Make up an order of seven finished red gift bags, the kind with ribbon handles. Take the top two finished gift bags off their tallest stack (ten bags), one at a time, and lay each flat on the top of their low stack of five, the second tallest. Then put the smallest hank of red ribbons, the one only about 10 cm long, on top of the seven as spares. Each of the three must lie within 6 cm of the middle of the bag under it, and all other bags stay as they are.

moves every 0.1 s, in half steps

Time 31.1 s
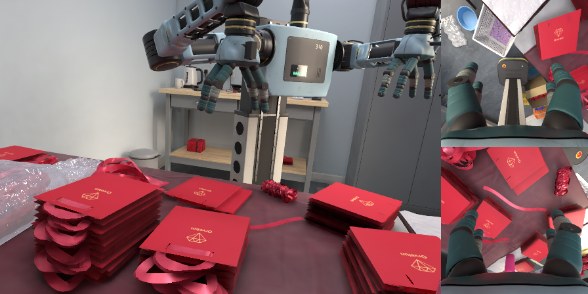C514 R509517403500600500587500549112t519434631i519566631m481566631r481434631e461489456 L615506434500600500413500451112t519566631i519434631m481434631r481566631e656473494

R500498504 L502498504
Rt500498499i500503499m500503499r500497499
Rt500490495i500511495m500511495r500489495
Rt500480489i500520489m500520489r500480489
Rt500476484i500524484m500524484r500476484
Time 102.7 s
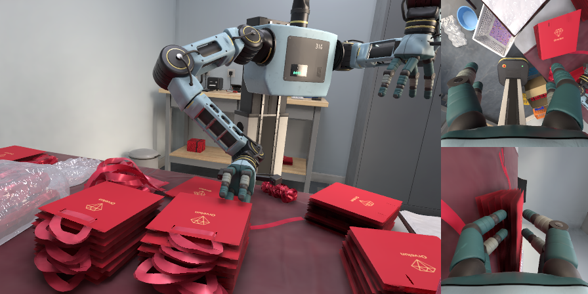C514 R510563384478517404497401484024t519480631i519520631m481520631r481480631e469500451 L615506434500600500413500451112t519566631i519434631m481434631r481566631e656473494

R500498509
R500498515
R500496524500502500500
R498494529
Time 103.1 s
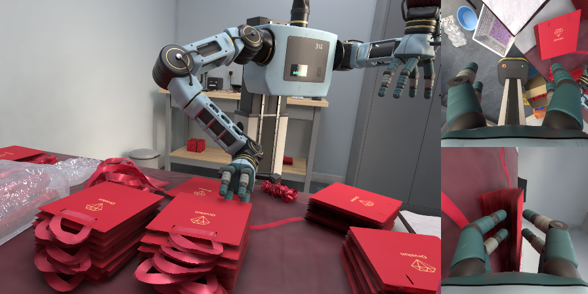C514 R510563386478517404496401483024t519480631i519520631m481520631r481480631e469500451 L615506434500600500413500451112t519566631i519434631m481434631r481566631e656473494

R494490531
R486488528
R479482522500500500500
R472480517
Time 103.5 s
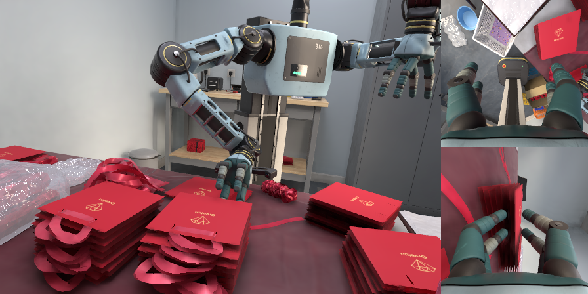C514 R508561391478517404496402483024t519480631i519520631m481520631r481480631e467498453 L615506434500600500413500451112t519566631i519434631m481434631r481566631e656473494

R472480510
R473482508
R479486503
R485490500
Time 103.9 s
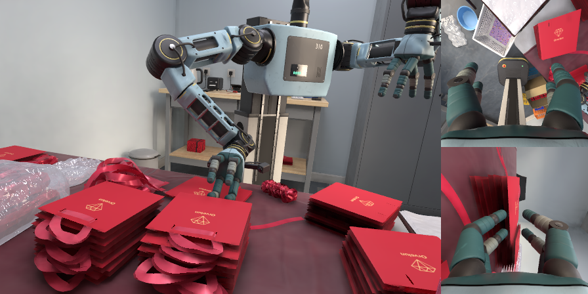C514 R504559392478517404496402483024t519480631i519520631m481520631r481480631e464494455 L615506434500600500413500451112t519566631i519434631m481434631r481566631e656473494

hold
R496496500
hold
hold
hold
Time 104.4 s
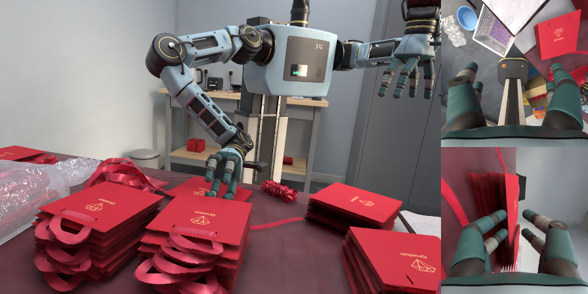C514 R502558391478517404496402483024t519480631i519520631m481520631r481480631e463493455 L615506434500600500413500451112t519566631i519434631m481434631r481566631e656473494

R501498502
R502498499
R500496496
R499496492
R496496486
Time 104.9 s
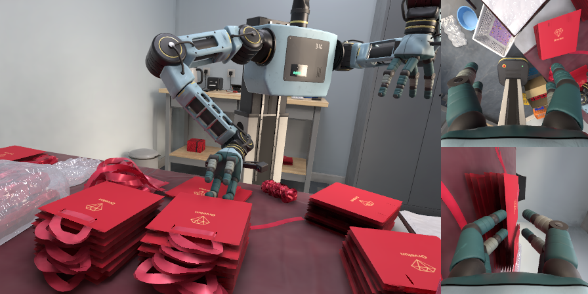C514 R502558390478517404496402483024t519480631i519520631m481520631r481480631e463493455 L615506434500600500413500451112t519566631i519434631m481434631r481566631e656473494

R495498485
R495498483
R495498483
R497496484
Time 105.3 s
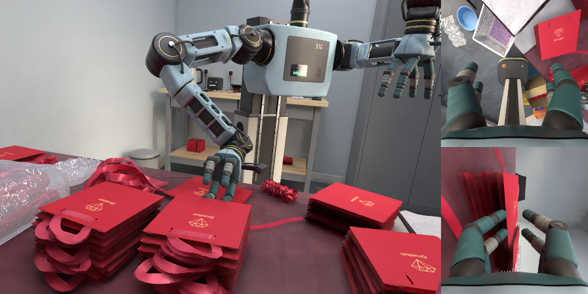C514 R501558387478517404496402483024t519480631i519520631m481520631r481480631e463493455 L615506434500600500413500451112t519566631i519434631m481434631r481566631e656473494

R496496486
R498498490
R499498494
hold
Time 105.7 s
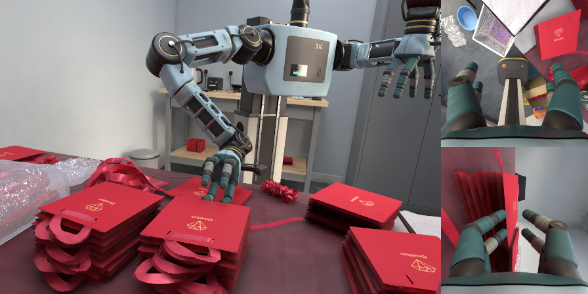C514 R501558385478517404496402483024t519480631i519520631m481520631r481480631e463493455 L615506434500600500413500451112t519566631i519434631m481434631r481566631e656473494

R500498500
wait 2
R500498504
R501498506
R502496510502500499500
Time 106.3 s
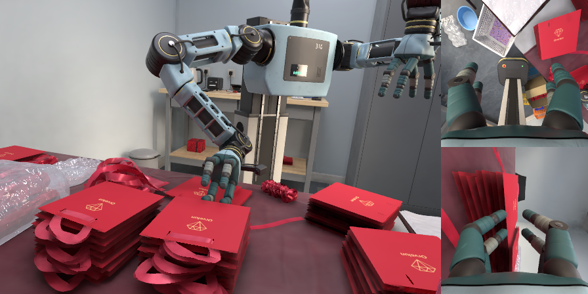C514 R501558385478517404496402483024t519480631i519520631m481520631r481480631e463492455 L615506434500600500413500451112t519566631i519434631m481434631r481566631e656473494

R503494512504500498500
R505494517506502499500
R506494519508502499500
R509492525510502498500
